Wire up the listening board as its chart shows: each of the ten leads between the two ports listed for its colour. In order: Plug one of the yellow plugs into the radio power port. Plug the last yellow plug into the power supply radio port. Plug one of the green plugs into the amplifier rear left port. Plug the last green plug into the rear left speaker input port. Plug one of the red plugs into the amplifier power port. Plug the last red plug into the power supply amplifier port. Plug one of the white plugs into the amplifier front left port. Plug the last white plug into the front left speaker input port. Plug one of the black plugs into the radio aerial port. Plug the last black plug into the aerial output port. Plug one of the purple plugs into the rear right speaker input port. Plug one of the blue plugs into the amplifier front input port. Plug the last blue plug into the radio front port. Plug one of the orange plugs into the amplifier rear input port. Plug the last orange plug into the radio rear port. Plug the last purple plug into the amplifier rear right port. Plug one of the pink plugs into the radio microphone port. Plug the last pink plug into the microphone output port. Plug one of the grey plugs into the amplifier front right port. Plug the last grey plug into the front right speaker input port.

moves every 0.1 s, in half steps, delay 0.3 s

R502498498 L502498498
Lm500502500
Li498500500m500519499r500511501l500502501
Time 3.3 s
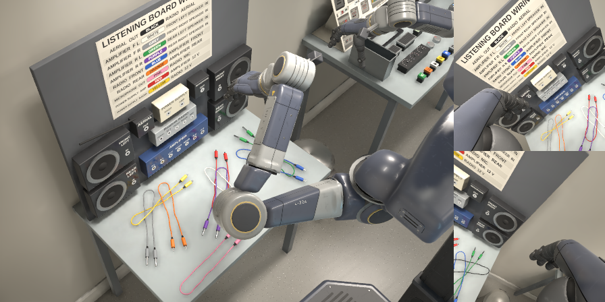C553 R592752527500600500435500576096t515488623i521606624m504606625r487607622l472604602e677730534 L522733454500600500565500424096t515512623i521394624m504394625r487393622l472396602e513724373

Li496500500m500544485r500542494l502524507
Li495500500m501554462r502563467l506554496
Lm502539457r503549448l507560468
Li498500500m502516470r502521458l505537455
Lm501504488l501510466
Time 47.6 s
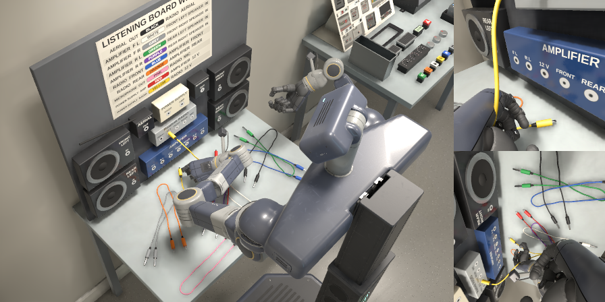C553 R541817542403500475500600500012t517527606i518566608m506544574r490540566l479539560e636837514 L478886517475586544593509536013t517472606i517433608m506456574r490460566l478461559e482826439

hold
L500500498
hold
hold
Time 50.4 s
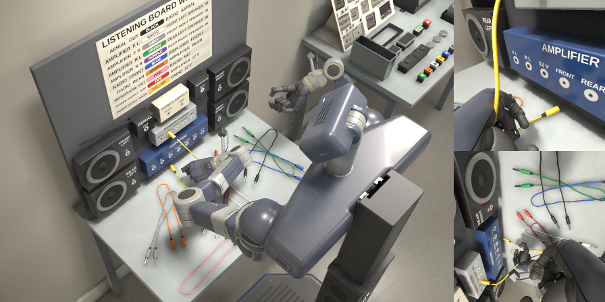C553 R541817542403500475500600500012t517527606i518566608m506544574r490540566l479539560e636837514 L478886517475586544593509536013t517472606i517433608m506456574r490460566l478461559e482826439

L462536505503510494500e490502487
L478530503502506496500
L492526497
L498518496
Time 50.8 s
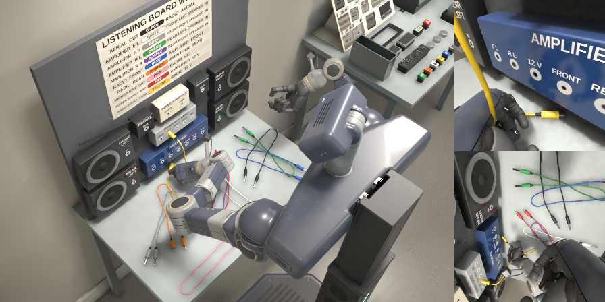C553 R540817541403500475500600500012t517527606i518566608m506544574r490540566l479539560e636837514 L465895520485586548596502527013t517472606i517433608m506456574r490460566l478461559e477827432

L500510496
hold
hold
hold
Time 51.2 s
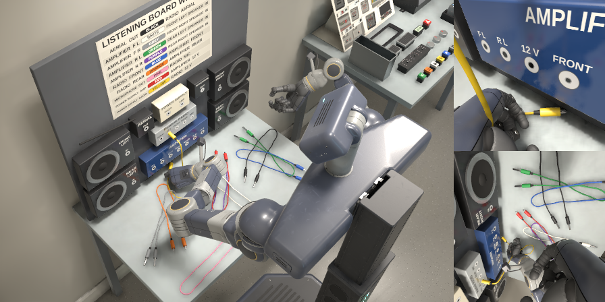C553 R541817542403500475500600500012t517527606i518566608m506544574r490540566l479539560e636837514 L462900520488587549597500524013t517472606i517433608m506456574r490460566l478461559e478828432

L502498496
L503484488
L506466479
L506448467e470484469
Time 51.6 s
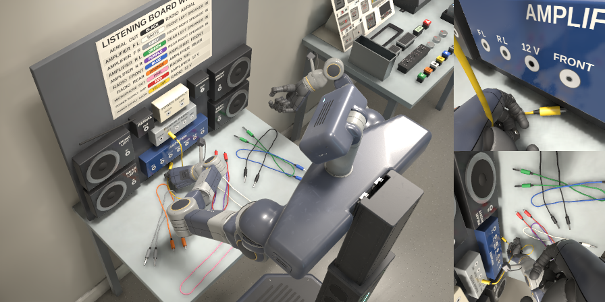C553 R541817542403500475500600500012t517527606i518566608m506544574r490540566l479539560e636837514 L462900520488586549597500524012t518472606i517434608m506456574r490460566l478461559e478828432

L507438459e465480464
L505436455e467482460
L504440453e471484461
L503448457e476484467
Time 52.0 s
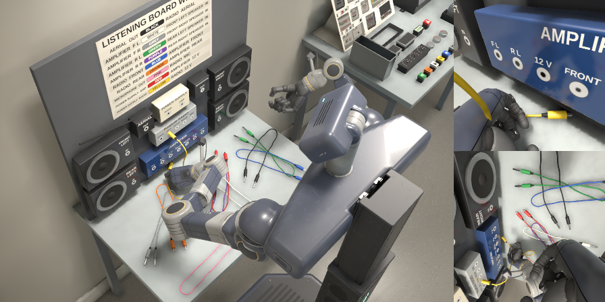C553 R541817542403500475500600500012t517527606i518566608m506544574r490540566l479539560e636837514 L464894516488586549597500524012t517472606i517433608m506456574r490460566l478461559e474827427

L504462465
L502480480
hold
L500498498
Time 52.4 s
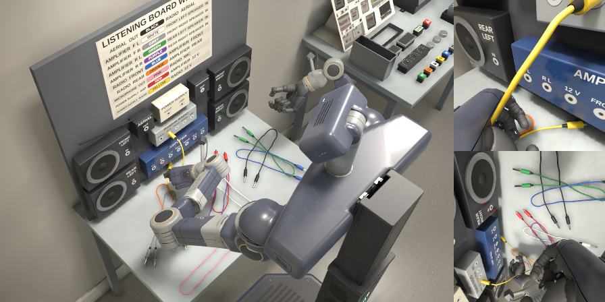C553 R541817542403500475500600500012t517527606i518566608m506544574r490540566l479539560e636837514 L465880506488586549597500524012t517472606i517433608m506456574r490460566l478461559e467823417

hold
hold
hold
hold
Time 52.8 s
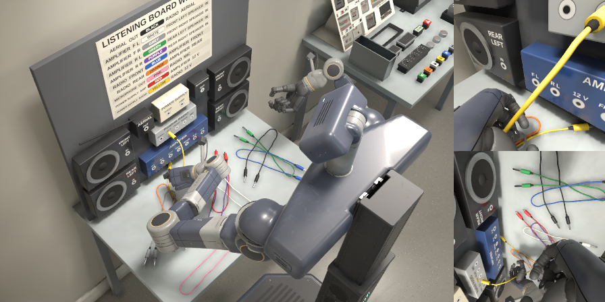C553 R541817542403500475500600500012t517527606i518566608m506544574r490540566l479539560e636837514 L465879504488586549597500524012t517472606i517433608m506456574r490460566l478461559e466823416

L505490495t499506500i499494500
L513480490t498514503i498487501
L518468484t498512502
L523458477e492488497
L531442470e488480497
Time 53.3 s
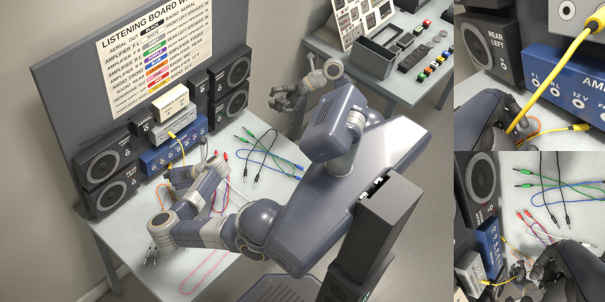C553 R541817542403500475500600500012t517527606i518566608m506544574r490540566l479539560e636837514 L466877504488586549597500524018t517476607i517430608m506456574r490460566l478461559e466822416

L536430465t500500499
L534432466
L527444471
L514468482
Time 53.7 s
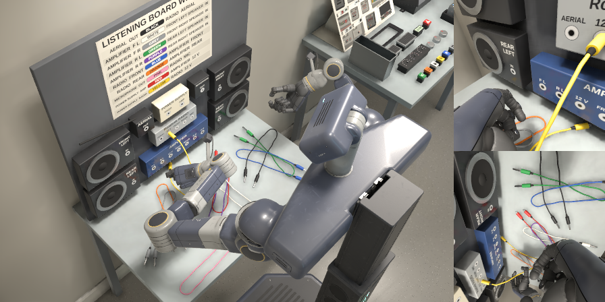C553 R541817542403500475500600500012t517527606i518566608m506544574r490540566l479539560e636837514 L471869500488586549597500524032t515485608i516421609m506456574r490460566l478461559e464820415

hold
hold
hold
L502498498
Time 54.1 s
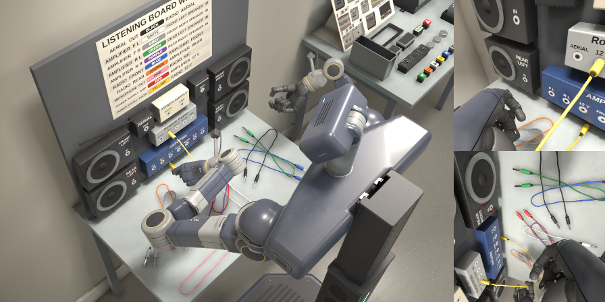C553 R541817542403500475500600500012t517527606i518566608m506544574r490540566l479539560e636837514 L476857494488586549597500524032t516485608i516421609m506456574r490460566l478461559e463818414

hold
hold
hold
L521498504500496500500e507498525
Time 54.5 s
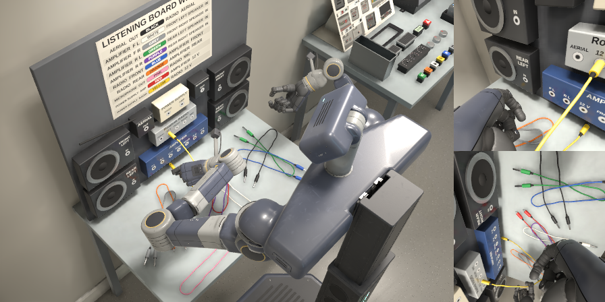C553 R541817542403500475500600500012t517527606i518566608m506544574r490540566l479539560e636837514 L476857494488586549597500524032t516485608i516421609m506456574r490460566l478461559e463818415

L542494513500492500500e520502552
L554484528500488500500e533504571
L559474537500486500500e542498584
L551468540500486500500e540480582
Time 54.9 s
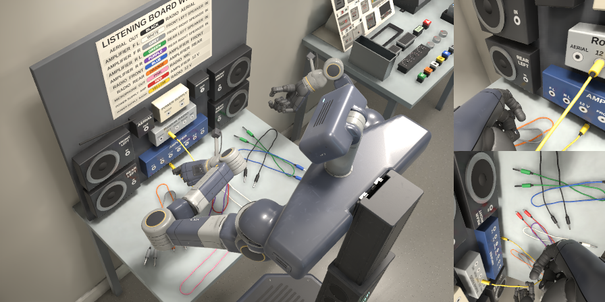C553 R541817541403500475500600500012t517527606i518566608m506544574r490540566l479539560e636837514 L478857495487586549597500525032t516485608i516421609m506456574r490460566l478461559e464818417

L539468536500488500500e527454571
L520478520e511458543
L504492503500498500500e502482514
hold
